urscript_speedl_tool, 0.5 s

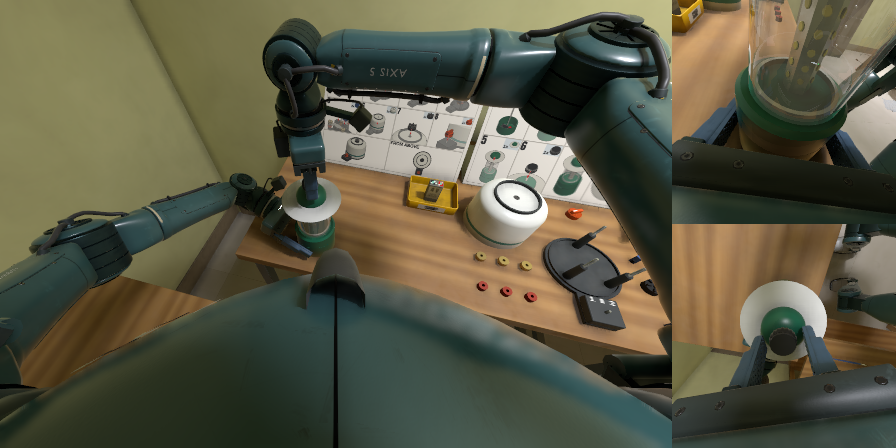R -48 341 332, 0 100 0, 19 0 -98, 44. L -48 524 332, 84 38 -38, -41 0 -91, 91. Base. Head 0 55. Camera 551, 0 82 57, 100 0 0

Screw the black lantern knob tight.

speedl(in_tool([0.000, 0.000, 0.000, 0.00, 0.00, -1.98]), a=5) # right
rq_move(154) # right
speedl(in_tool([0.000, 0.000, 0.000, 0.00, 0.00, 0.00]), a=5) # left
rq_move(66) # left
set_base([0.000, 0.000, 0.000])
set_head([0.00, 0.00])
